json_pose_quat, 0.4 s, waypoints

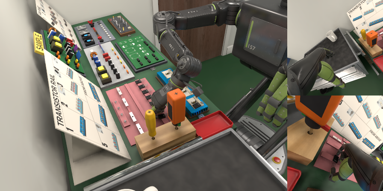R 532 -41 810, 0 0 -100, 98 -21 0, 30, tips 16 16 107, 16 78 108, 6 44 74, -10 40 66, -22 39 59. L 458 289 1124, 0 0 -100, -100 0 0, 96, tips 15 12 123, 21 -106 124, 4 -106 125, -13 -107 122, -28 -104 102. Base. Camera 814 425 1431, -30 -67 -68, -87 49 -10
{"right": {"position": [0.532, -0.041, 0.810], "rotation": [0.001, -0.777, -0.629, 0.000], "gripper": 0.030, "thumb": [0.016, 0.016, 0.107], "index": [0.016, 0.078, 0.108], "middle": [0.006, 0.044, 0.074], "ring": [-0.010, 0.040, 0.066], "little": [-0.022, 0.039, 0.059]}, "left": {"position": [0.458, 0.289, 1.124], "rotation": [0.002, 0.707, -0.707, 0.000], "gripper": 0.096, "thumb": [0.015, 0.012, 0.123], "index": [0.021, -0.106, 0.124], "middle": [0.004, -0.106, 0.125], "ring": [-0.013, -0.107, 0.122], "little": [-0.028, -0.104, 0.102]}, "base": [0.000, 0.000, 0.000]}

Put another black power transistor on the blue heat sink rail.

{"right": {"position": [0.532, -0.042, 0.810], "rotation": [0.001, -0.776, -0.630, 0.000], "gripper": 0.022, "thumb": [0.017, 0.021, 0.107], "index": [0.016, 0.072, 0.108], "ring": [-0.010, 0.041, 0.065]}, "left": {"rotation": [0.001, 0.707, -0.707, 0.000]}}
